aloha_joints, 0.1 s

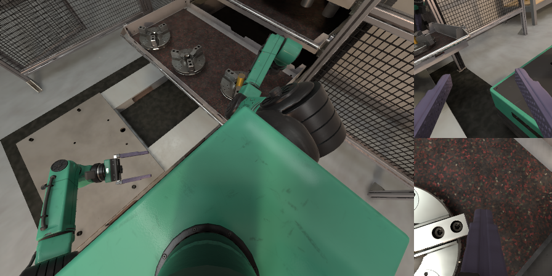R joints 28 15 68 80 -10 -76 158, 289 -663 75, 32 -39 -86, -77 -63 0, 0. L joints 25 32 -38 72 118 -98 65, 322 62 80, -50 -85 -18, -82 53 -20, 80. Torso joints 435. Camera 75 -37 625, 28 -25 -93, -69 -72 -1
[0.443, 0.555, -0.666, 1.250, 2.066, -1.718, 1.142, 1.00, 0.482, 0.263, 1.195, 1.403, -0.181, -1.325, 2.750, 0.00, 0.435]

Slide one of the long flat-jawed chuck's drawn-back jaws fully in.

[0.444, 0.555, -0.666, 1.250, 2.066, -1.718, 1.142, 1.00, 0.479, 0.228, 1.195, 1.415, -0.194, -1.302, 2.757, 0.00, 0.436]
